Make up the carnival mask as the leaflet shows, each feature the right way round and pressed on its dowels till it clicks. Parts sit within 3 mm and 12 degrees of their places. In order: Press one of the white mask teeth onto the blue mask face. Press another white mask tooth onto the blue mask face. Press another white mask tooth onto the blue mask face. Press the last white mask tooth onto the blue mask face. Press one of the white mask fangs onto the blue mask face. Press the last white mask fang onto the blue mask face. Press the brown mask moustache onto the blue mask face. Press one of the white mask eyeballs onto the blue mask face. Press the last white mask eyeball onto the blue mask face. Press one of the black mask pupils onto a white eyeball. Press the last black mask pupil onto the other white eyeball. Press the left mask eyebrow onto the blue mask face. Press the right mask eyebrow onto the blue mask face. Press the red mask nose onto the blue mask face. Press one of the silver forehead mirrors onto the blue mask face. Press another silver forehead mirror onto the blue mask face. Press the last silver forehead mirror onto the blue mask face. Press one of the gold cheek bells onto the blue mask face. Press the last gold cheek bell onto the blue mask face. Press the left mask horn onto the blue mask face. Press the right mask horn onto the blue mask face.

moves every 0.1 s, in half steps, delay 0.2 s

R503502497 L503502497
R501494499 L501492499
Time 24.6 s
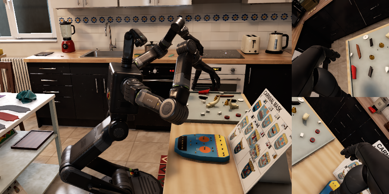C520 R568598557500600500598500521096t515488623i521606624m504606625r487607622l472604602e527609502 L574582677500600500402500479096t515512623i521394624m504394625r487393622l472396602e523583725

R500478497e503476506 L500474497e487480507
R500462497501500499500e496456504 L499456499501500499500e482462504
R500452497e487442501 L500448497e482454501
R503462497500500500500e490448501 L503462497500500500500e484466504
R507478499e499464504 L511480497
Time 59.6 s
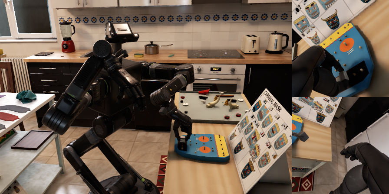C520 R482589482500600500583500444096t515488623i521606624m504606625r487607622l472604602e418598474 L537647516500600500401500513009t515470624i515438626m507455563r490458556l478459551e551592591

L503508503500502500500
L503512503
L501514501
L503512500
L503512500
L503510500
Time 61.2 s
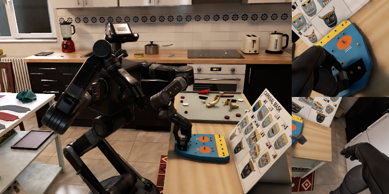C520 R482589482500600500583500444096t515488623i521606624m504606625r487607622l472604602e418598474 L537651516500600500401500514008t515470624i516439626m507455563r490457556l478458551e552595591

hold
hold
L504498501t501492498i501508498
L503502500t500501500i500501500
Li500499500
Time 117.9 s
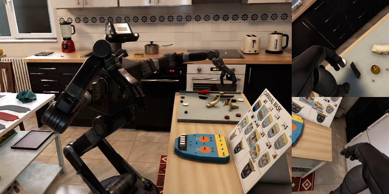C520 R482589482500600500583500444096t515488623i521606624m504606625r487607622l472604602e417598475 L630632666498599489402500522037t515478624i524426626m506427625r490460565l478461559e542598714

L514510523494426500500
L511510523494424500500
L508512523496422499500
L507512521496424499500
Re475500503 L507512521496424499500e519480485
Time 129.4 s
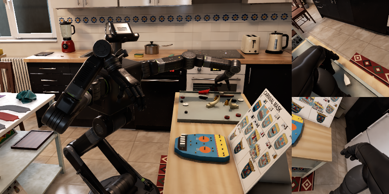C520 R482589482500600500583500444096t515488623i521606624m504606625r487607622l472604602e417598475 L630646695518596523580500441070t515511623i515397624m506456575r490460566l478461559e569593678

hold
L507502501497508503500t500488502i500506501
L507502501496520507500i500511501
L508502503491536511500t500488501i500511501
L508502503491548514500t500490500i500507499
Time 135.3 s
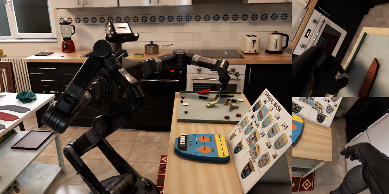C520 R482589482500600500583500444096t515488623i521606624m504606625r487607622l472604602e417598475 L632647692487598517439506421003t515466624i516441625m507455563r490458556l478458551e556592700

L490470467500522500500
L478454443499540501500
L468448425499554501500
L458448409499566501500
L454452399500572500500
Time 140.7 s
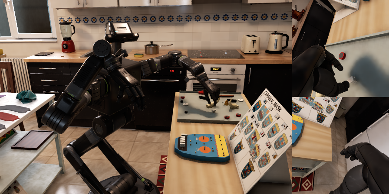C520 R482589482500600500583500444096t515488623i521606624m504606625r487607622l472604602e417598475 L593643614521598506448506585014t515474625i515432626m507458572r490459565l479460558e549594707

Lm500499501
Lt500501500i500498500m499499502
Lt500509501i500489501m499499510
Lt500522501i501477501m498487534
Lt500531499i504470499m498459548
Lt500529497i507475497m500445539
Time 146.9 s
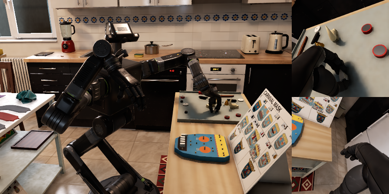C520 R482589482500600500583500444096t515488623i521606624m504606625r487607622l472604602e417598475 L598655615500600500413501451018t515472625i524439626m506439626r490460566l479461560e568587679

L503490500i500507499m500506499
L503472500i500507499m500507499
L503456500t500494499i499503499m500503499e496474504
L503452500t501489498i498503499m500503498r500500498l500499499
L503460500t501486497i498504498m500504497r500500497l500500497
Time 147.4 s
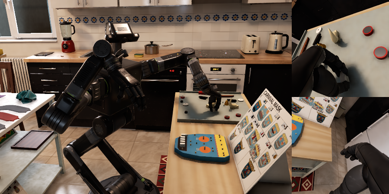C520 R482589482500600500583500444096t515488623i521606624m504606625r487607622l472604602e417598475 L598650615500600500413501451015t515475625i525446626m506445626r490460566l479461560e567585680

L504478501r500500497l501500497
Lr500500497l501500497
Lr500500497
Lr500500497l500500498
Lr500500497l500500498
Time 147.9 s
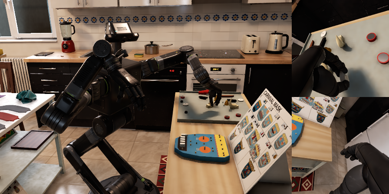C520 R482589482500600500583500444096t515488623i521606624m504606625r487607622l472604602e417598475 L598644615500600500413500451013t515473625i524445626m506444626r490460562l479461556e566583680

B502496500
Lr500499497l500499498 B508485499
B516471499
L502502490 B522460498
Lr499499498l500499499 B524456498
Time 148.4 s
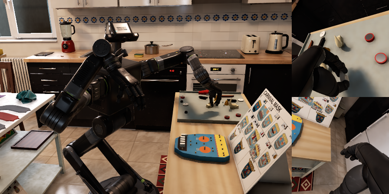C520 R481588478500600499583499444096t515488623i521606624m504606625r487607622l472604602e415598469 L597644610500600500413500451013t515473625i524445626m506444626r491459558l479460553e566583673

B522461498
B515473499
Lr500498499l500499499
hold
hold
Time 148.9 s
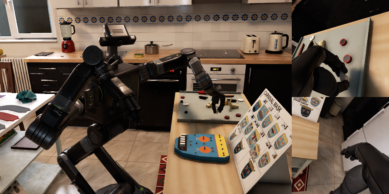C520 R479590456500600501582500443096t515488623i521606624m504606625r487607622l472604602e414598450 L595644589500600501412501452013t515473625i524445626m506444626r490458556l478459551e564583656

hold
hold
hold
hold
L504502504499500501500
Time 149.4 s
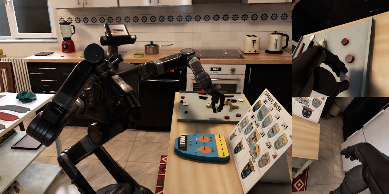C520 R479589457500600500582500443096t515488623i521606624m504606625r487607622l472604602e413598451 L595644590500600501412501452013t515473625i524445626m506444626r490457556l478458551e565583655

hold
hold
hold
R504500499 L493494484500504500500
L479484467500508500500
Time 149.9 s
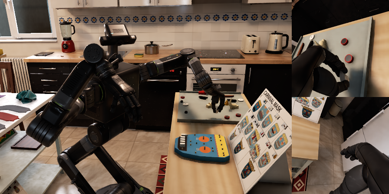C520 R479589458500600500582500443096t515488623i521606624m504606625r487607622l472604602e413598451 L595644590500600500412500452013t515473625i524445626m506444626r490457556l478458551e564583656

L461478440500514500500
R504500501 L448480419500516500500
L437480399500522500500e518462407
L429482390501524501500
L426484388500526503500
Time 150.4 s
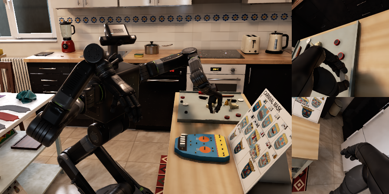C520 R479589458500600500582500443096t515488623i521606624m504606625r487607622l472604602e413598451 L585639576501600500408501462013t515473625i524445626m506444626r490457556l478458551e567579644

L425488386499524501500
L425490386499524501500e497472377
L423492385499526501500e486470368
L425494383499526501500
L425500383499526501500
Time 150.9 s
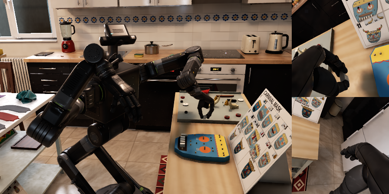C520 R479589458500600500582500443096t515488623i521606624m504606625r487607622l472604602e414598451 L567636549500600500402500481013t515473625i524445626m506444626r490457556l478458551e568573618

L426504385500524500500
L427508389500524500500e459494378
L432512396499524501500
L437518405499522501500
L446528416499518501500
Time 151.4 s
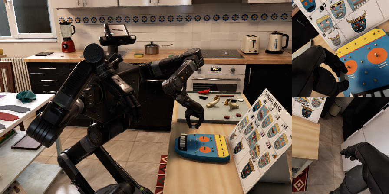C520 R479589458500600500582500443096t515488623i521606624m504606625r487607622l472604602e414598451 L549636522500600501400500501013t515473625i524445626m506444626r490457556l478458551e561573592

L457532430499516499500
L468538450497512500500
L479538467499508501500
L489536483499504501500e479510467
L499526493e482506473
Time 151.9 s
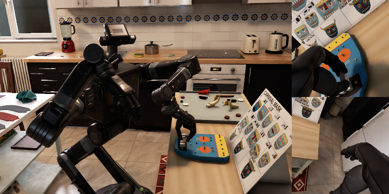C520 R479589458500600500582500443096t515488623i521606624m504606625r487607622l472604602e414598451 L538644506500600500401500513013t515473625i524445626m506444626r490457556l478458551e555578577

hold
hold
hold
L503502500
hold
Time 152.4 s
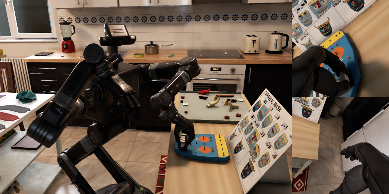C520 R479589458500600500582500443096t515488623i521606624m504606625r487607622l472604602e414598451 L537647505500600500401500514013t515473625i524445626m506444626r490457556l478458551e554579576

L503506500500498500500
L503508503500494500500
L501512504500492500500
L503514503
L503514503
L503510500
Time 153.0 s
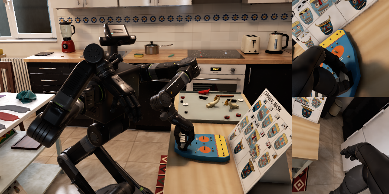C520 R479589458500600500582500443096t515488623i521606624m504606625r487607622l472604602e414598451 L537649506500600500401500510013t515473625i524445626m506444626r490457556l478458551e554581575

L503508500
hold
hold
hold
L501510501
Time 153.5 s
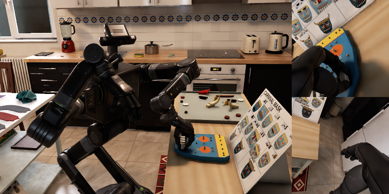C520 R479589458500600500582500443096t515488623i521606624m504606625r487607622l472604602e414598451 L537650506500600500401500510013t515472625i524444626m506444626r490457556l478458551e554581575

L501518501
hold
L503510500
L503502500
L503494500
L503492500
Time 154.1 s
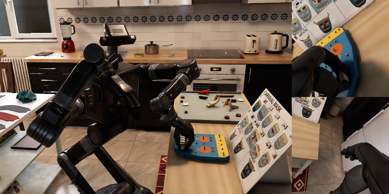C520 R479589458500600500582500443096t515488623i521606624m504606625r487607622l472604602e414598451 L537651506500600500401500510013t515472625i524445626m506444625r490457556l478458551e554582575

hold
hold
hold
hold
L503502500t500491497i499503498m500503498r500500501l500500501
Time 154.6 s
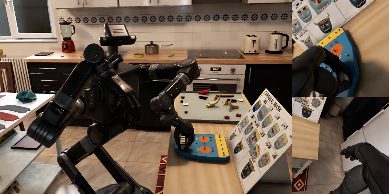C520 R479589458500600500582500443096t515488623i521606624m504606625r487607622l472604602e414598451 L537650506500600500401500510013t515472625i524445626m506444626r490457556l478458551e554582575

L503504500t500496498i500496499m500496499r500501502
Lt500502500i501489500m500488500r500502505l500501504
L504500501t500505500i499489500m500487500r500502508l501502505
L504496501t500505500i499488500m500488500
L504492501i499494500m500495500r500501505
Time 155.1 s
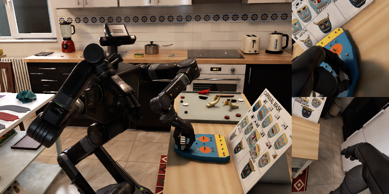C520 R479589458500600500582500443096t515488623i521606624m504606625r487607622l472604602e414598451 L537650506500600500401500510024t515474624i525435625m506434625r490459561l478459555e554582575

L503476500t500501500m500499500r500500502l500500502
L507462504500498500500
L532462521500492500500r500500501l500500502e501472513
L562470543501484501500e515474533
L594476564501478501500e529478555
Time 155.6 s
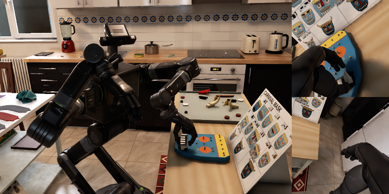C520 R479589458500600500582500443096t515488623i521606624m504606625r487607622l472604602e414598451 L539644507500600500400500509033t515477624i524429625m506429625r490460566l478460558e555579577

L608478579500474500500l501501501e535482570
L612480586500472500500e533482577
L611480590500470500500e528482577
L609482594501468501500
L607482597500468500500
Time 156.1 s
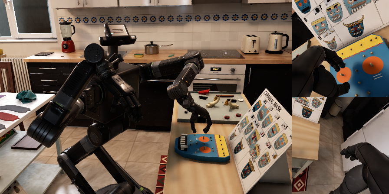C520 R479589458500600500582500443096t515488623i521606624m504606625r487607622l472604602e414598451 L562638525500600500401500488033t515477624i524429625m506429625r490460566l479461560e564575596

L605484601500468500500
L601486603501470499500e511492576
L597488607503468500500e506492575
L592488608500468500500e502492579
L590490614500468500500e499496579
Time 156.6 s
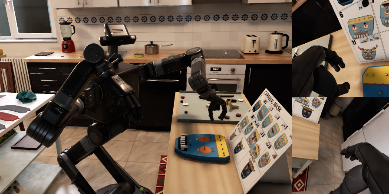C520 R479589458500600500582500443096t515488623i521606624m504606625r487607622l472604602e414598451 L588634551500600500408500460033t515477624i524429625m506429625r490460566l479461560e569575618

L587492617500468500500
L581494620500466500500
L575494622500466500500
L571498626501466499500e488506571
L567500628501468499500e482500571
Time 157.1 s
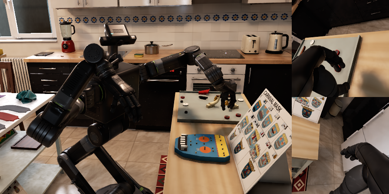C520 R479589458500600500582500443096t515488623i521606624m504606625r487607622l472604602e414598451 L606631576500600499421499439033t515477624i524429625m506429625r490460566l479461560e568577638

L563500629500468500500
L557502629501468501500
L553504633501466501500
L548508638503466500500
L541510639500468500500e473512563
